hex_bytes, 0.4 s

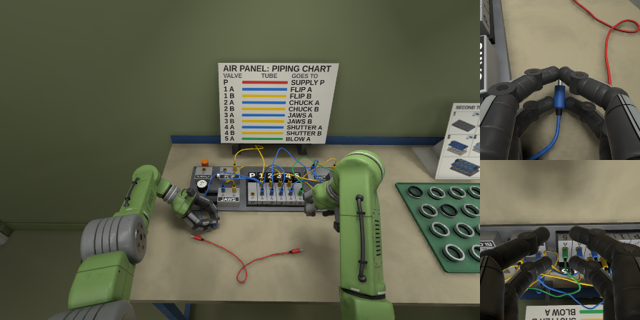R 227 581 374, -1 95 31, -100 -1 0, 19, tips 18 -18 146, 18 18 146, -18 17 147, -18 -17 147. L -93 714 406, 80 53 -28, -33 0 -94, 0, tips 18 5 146, 18 -8 146, -18 -13 146, -18 12 146. Base. Head 0 46. Camera 741, 0 72 70, 100 0 0

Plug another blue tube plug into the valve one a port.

800800800800800800D918008008008008008008008008008008008007E58067CD97A9E4734FFF800800800800800800800800800800800800800800800800800
